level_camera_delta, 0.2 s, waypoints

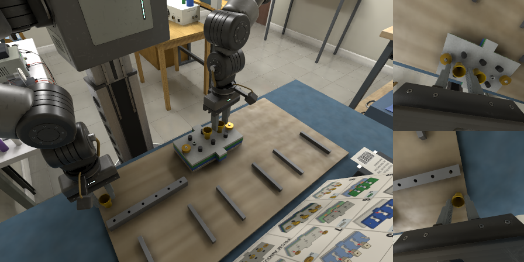R -241 508 265, 0 100 0, -82 0 -57, 28. L 72 468 500, 0 100 0, -73 0 -68, 37. Camera 554, 0 71 71, 100 1 0

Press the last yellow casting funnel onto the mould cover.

R500498500501501501472 L500498500500500500500
